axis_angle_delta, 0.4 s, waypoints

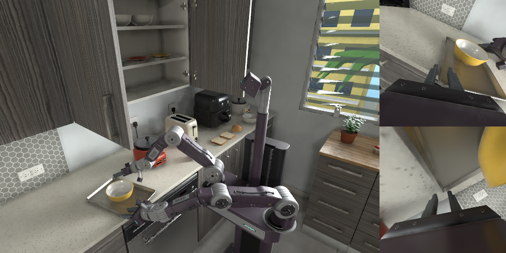R 343 -730 946, 38 -78 -49, 92 26 30, 30. L 488 -413 945, 20 -87 -45, -96 -27 10, 30. Camera 899 398 1802, -68 -61 -41, -66 75 -2

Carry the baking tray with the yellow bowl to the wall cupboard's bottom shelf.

right position: 0.0 0.0 -1.3; rotation: -0.58 -0.75 -0.31 0.1
left position: 0.0 0.0 -1.5; rotation: 0.21 0.03 0.98 0.5
